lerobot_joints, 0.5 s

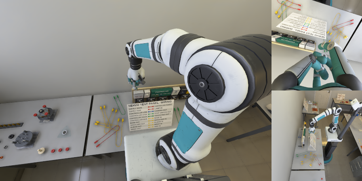R joints -16 3 118 -1 65 -32, 449 105 1335, -8 -4 -100, 66 75 -9, 21, tips 0 31 90, 19 -6 146, -1 -5 127, -12 17 146, 15 6 108. Torso joints 938. Base. Camera 15 177 1876, 59 -9 -80, -14 -99 0
{"j1.pos": -15.6, "j2.pos": 2.5, "j3.pos": 117.7, "j4.pos": -1.3, "j5.pos": 64.8, "j6.pos": -32.4, "grip.pos": 14, "thumb_x.pos": 0.0, "thumb_y.pos": 30.7, "thumb_z.pos": 90.1, "index_x.pos": 19.1, "index_y.pos": -6.1, "index_z.pos": 146.4, "middle_x.pos": -0.7, "middle_y.pos": -4.9, "middle_z.pos": 126.6, "ring_x.pos": -12.1, "ring_y.pos": 16.5, "ring_z.pos": 146.3, "little_x.pos": 14.6, "little_y.pos": 6.1, "little_z.pos": 108.1, "t1.pos": 938.2, "forward.pos": 0.0, "left.pos": 0.0, "turn_left.pos": 0.0}

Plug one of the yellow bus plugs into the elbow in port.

{"j1.pos": 0.3, "j2.pos": 6.1, "j3.pos": 120.1, "j4.pos": -4.5, "j5.pos": 63.3, "j6.pos": -14.3, "grip.pos": 17, "thumb_x.pos": 0.0, "thumb_y.pos": 28.5, "thumb_z.pos": 99.8, "index_x.pos": 19.0, "index_y.pos": -5.9, "index_z.pos": 146.4, "middle_x.pos": -10.6, "middle_y.pos": -14.9, "middle_z.pos": 109.5, "ring_x.pos": -12.1, "ring_y.pos": 16.4, "ring_z.pos": 146.4, "little_x.pos": 19.7, "little_y.pos": 6.3, "little_z.pos": 93.5, "t1.pos": 938.2, "forward.pos": -0.1, "left.pos": 0.0, "turn_left.pos": 0.0}
